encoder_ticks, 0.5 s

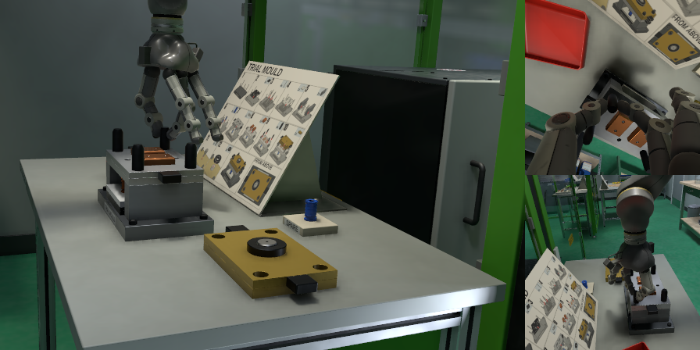R joints 17 31 9 111 -20 45 53, 558 -87 150, 0 -1 -100, 37 -93 0, 13, tips 0 -19 175, 30 102 173, 0 17 178, -30 104 172. Torso joints 810. Camera 40 -1190 340, 55 81 -22, 83 -55 5
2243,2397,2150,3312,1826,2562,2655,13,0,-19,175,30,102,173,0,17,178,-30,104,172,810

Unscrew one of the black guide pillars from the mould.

2387,2419,2324,3310,1676,2586,2030,0,0,-2,168,30,97,176,0,-10,165,-30,95,176,810
